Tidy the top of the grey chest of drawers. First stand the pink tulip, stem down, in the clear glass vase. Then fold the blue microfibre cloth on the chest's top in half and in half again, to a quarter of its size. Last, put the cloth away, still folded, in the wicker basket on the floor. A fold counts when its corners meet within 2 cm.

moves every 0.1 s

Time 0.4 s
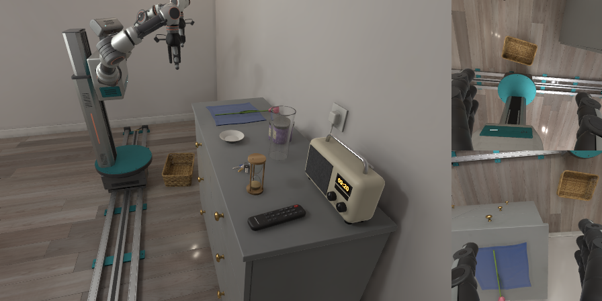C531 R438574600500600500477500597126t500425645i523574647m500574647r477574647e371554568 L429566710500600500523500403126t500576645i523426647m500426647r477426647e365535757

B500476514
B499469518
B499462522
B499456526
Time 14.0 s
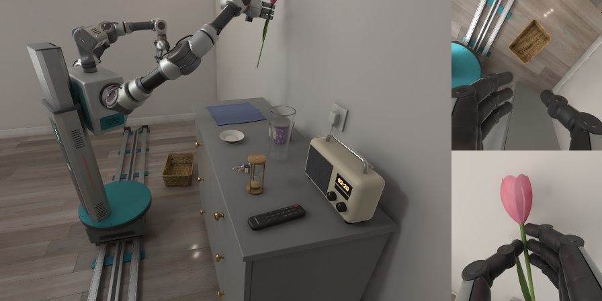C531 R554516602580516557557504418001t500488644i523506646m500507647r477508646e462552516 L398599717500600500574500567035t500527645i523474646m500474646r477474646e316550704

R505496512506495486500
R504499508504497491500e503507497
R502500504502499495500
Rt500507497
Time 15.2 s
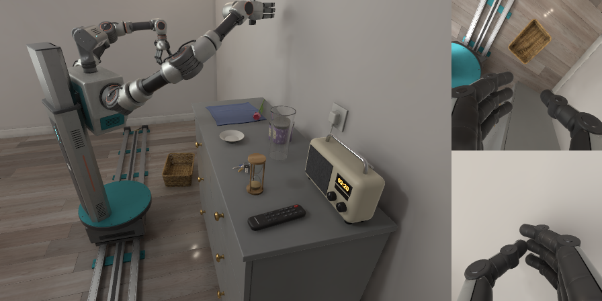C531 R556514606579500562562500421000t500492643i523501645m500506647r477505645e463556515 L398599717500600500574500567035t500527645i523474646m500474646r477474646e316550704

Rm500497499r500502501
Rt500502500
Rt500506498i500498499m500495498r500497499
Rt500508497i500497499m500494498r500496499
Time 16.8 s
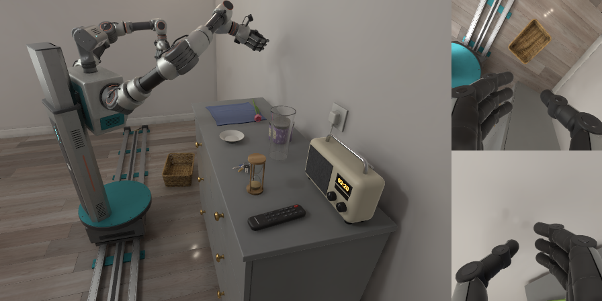C531 R547550594590540514494545411020t500480645i523518647m500518646r477519647e460550514 L398599718500600500574500567035t500527645i523474646m500474646r477474646e316550704

R493545488511522522500
R495546489510522523500
R496546489510521523500
R497546489511521522500e508508515
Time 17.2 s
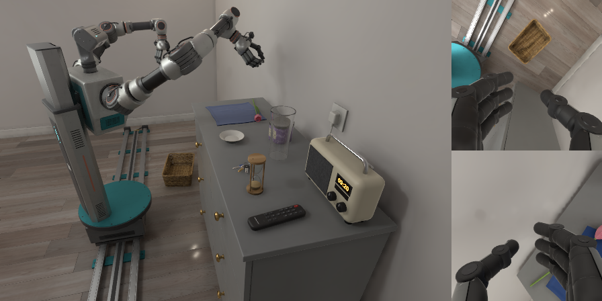C531 R544571588574567495451549428020t500480645i523518647m500518646r477519647e463553520 L398599718500600500574500567035t500527645i523474646m500474646r477474646e316550704

R498545489511521522500
R498545489511521522500
R500546488511521522500
R501546488511522521500
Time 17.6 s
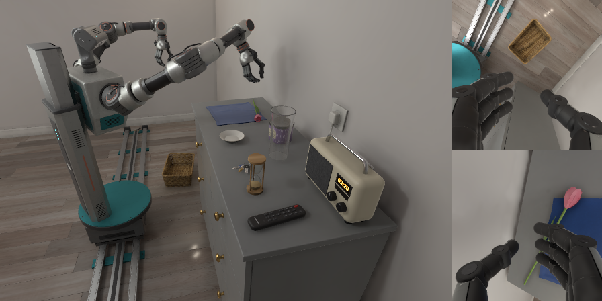C531 R543591583545588489418537457020t500480645i523518647m500518646r477519647e467560525 L398599718500600500574500567035t500527645i523474646m500474646r477474646e316550704

R501546488511521521500
R500545488510520521500
R501543488510519519500
R501537490509517516500
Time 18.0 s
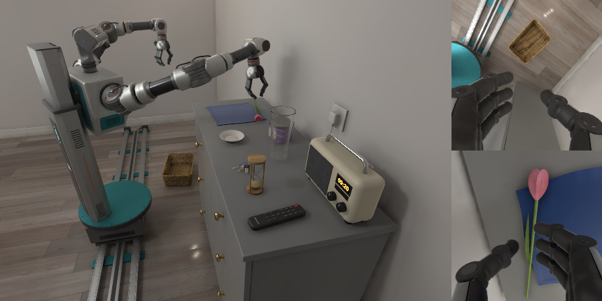C531 R542611578513599494401513490020t500480645i523518647m500518646r477519647e472571529 L398599718500600500574500567035t500527645i523474646m500474646r477474646e316550704

R500527492506512512500
R500516495504507507500
R500507498502504503500
hold
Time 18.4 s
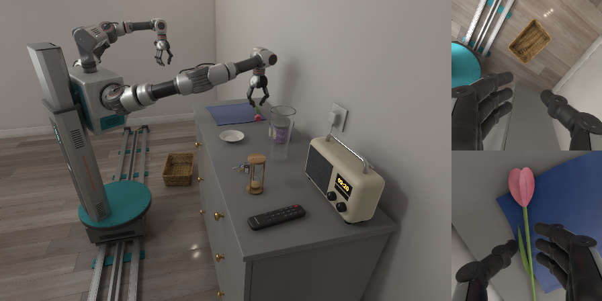C531 R542619575500600500400500504020t500480645i523518647m500518646r477519647e474577530 L398599717500600500574500567035t500527645i523474646m500474646r477474646e316550704

hold
R500506497500499500500
R500512493
R500517491500499500500
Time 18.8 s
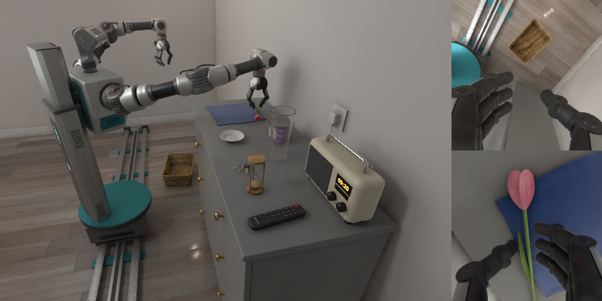C531 R542622574500600500400500503020t500480645i523518647m500518646r477519647e474578528 L398599718500600500574500567035t500527645i523474646m500474646r477474646e316550704

R499519492500499500500
R499519496
R500516499
R500512500
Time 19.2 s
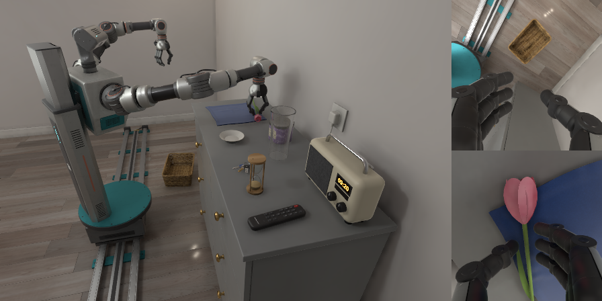C531 R542630572500600500400500502020t500480645i523518647m500518646r477519647e475581524 L398599717500600500574500567035t500527645i523474646m500474646r477474646e316550704

R500508500
R500504500
hold
hold
Rt500505500i500494500m500496500r500495500
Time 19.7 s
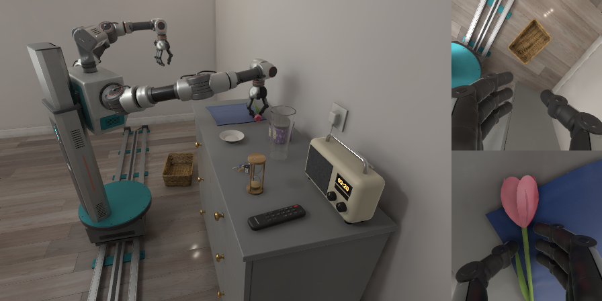C531 R542632572500600500400500502020t500480645i523518647m500518646r477519647e475582524 L398599718500600500574500567035t500527645i523474646m500474646r477474646e316550704

hold
Rt500505500i500494500r500495500
Rt500506500i500494500m500496501r500494500
Rt500505500i500494500m500496501r500495500
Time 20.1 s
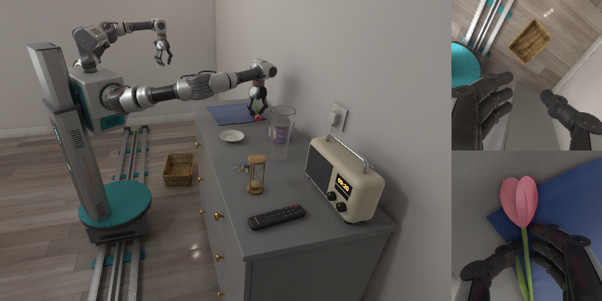C531 R542632572500600500400500502011t500485645i523512647m500515647r477513647e475582524 L398599717500600500574500567035t500527645i523474646m500474646r477474646e316550704

Rt500505500i500494499m500495500r500494500
Rt500506500i500493500m500494500r500494500
Rt500501500i500494500m500494500r500494500
Ri500499499m500494499r500499499
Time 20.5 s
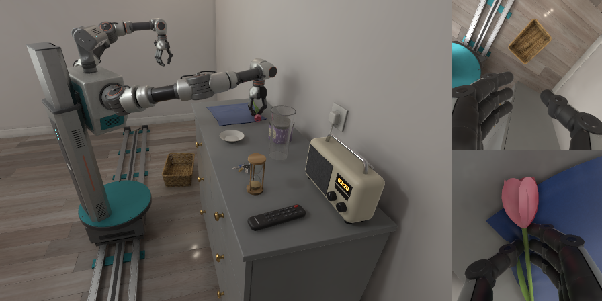C531 R542632572500600500400500502003t500489646i523507648m500509647r477509648e475582524 L398599717500600500574500567035t500527645i523474646m500474646r477474646e316550704

Rt500503499i500497499m500498499r500497499
Rt500508497i500495498m500497498r500495498
Rt500512496i500493498m500495498r500493498
Rt500514494i500492497m500494498r500492497
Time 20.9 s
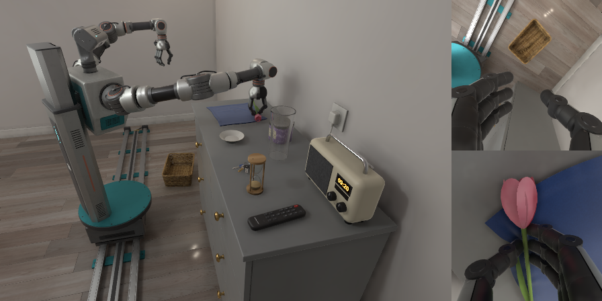C531 R542632572500600500400500502001t500489646i523506647m500508647r477508647e475582524 L398599717500600500574500567035t500527645i523474646m500474646r477474646e316550704

hold
Rm500494497
hold
Ri500497499
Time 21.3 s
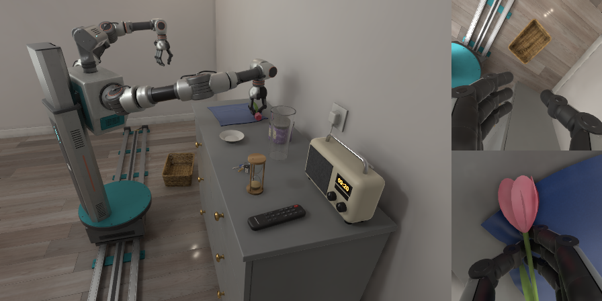C531 R542632572500600500400500502000t500496643i523500645m500508647r477501645e475582524 L398599717500600500574500567035t500527645i523474646m500474646r477474646e316550704

hold
Rm500492497
Rt500504498i500501500m500493498r500501500
Rt500495500i500509501m500500498r500508501
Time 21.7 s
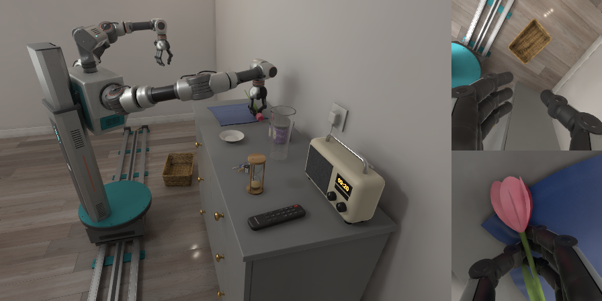C531 R542632572500600500400500502000t500496643i523498645m500509647r477501644e475582524 L398599717500600500574500567035t500527645i523474646m500474646r477474646e316550704

Rt500486502i500515501m500507499r500516502
Rt500484502i500515501m500509499r500516502
Ri500514501m500509500r500512501
Rt500492501i500509501m500506501
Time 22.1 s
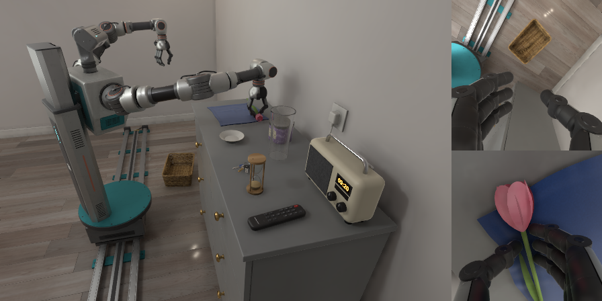C531 R542632572500600500400500502015t500483644i523513646m500516646r477516646e475582524 L398599717500600500574500567035t500527645i523474646m500474646r477474646e316550704

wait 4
Rt500499500
Rt500498500
hold
hold
hold
Rt500500501
R500500500t500501500
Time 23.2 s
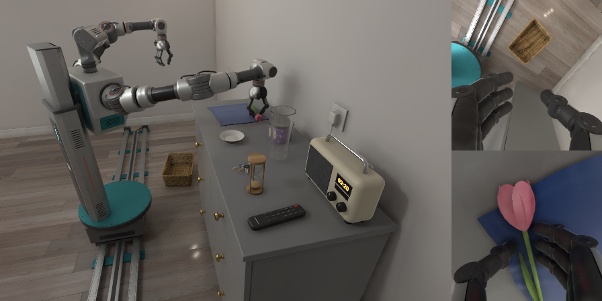C531 R542632572500600500400500502022t500479645i523518646m500519647r477518646e475582524 L398599717500600500574500567035t500527645i523474646m500474646r477474646e316550704

R500498500
R500497500
R500497500
hold
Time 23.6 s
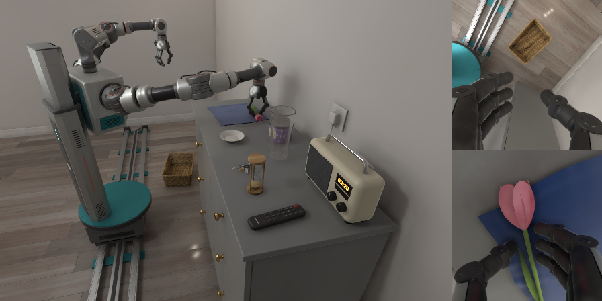C531 R542631572500600500400500502022t500479645i523518646m500519647r477519646e475582524 L398599718500600500574500567035t500527645i523474646m500474646r477474646e316550704

hold
hold
R499501502500494500500t500505500i500496500m500494500r500496500
R498502505500488500500
R498501504500491500500t500505500i500496500r500496500
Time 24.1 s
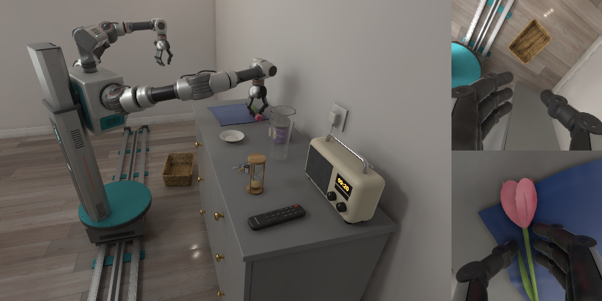C531 R542631573500600500400500493016t500482645i523516646m500516647r477516646e475582524 L398599717500600500574500567035t500527645i523474646m500474646r477474646e316550704

Rt500505500i500496500m500494500r500496500
Rt500505500i500496500m500494500r500496500
Rt500505500i500496500m500494500r500496500
Rt500505500i500496500m500494499r500496500
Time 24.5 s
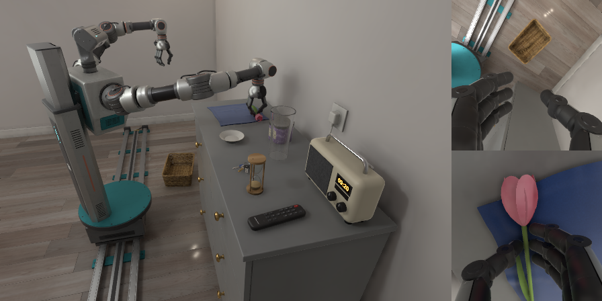C531 R541631573500600500400500491005t500487645i523512646m500510647r477512646e475582524 L398599717500600500574500567035t500527645i523474646m500474646r477474646e316550704

Rt500501500i500496500m500499499r500496500
Ri500496500m500499499r500496500
Rt500499499i500495500r500495500
Rt500502499i500500499r500500499
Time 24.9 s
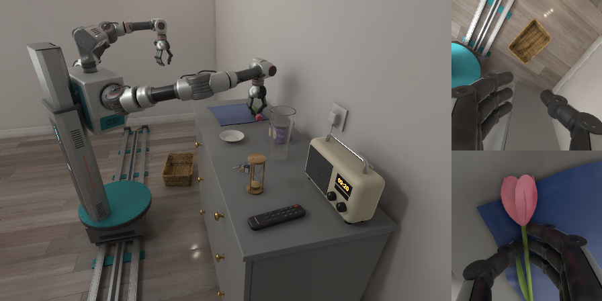C531 R541631573500600500400500491004t500487645i523508647m500509647r477509647e475582524 L398599717500600500574500567035t500527645i523474646m500474646r477474646e316550704

Rt500507497i500499499m500497499r500499499
R500499500t500512495i500498498m500495498r500498498
R500494500t500513495i500496498m500494498r500496498
R500487500t500511496i500495498r500495498
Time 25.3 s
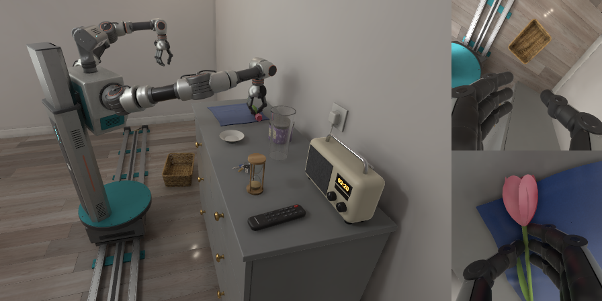C531 R542630573500600500400500491002t500489644i523509646m500509647r477509646e475582524 L398599717500600500574500567035t500527645i523474646m500474646r477474646e316550704

R500477500m500493497
R500468500t500509496
R500458501498497497500
R500451502496494494500
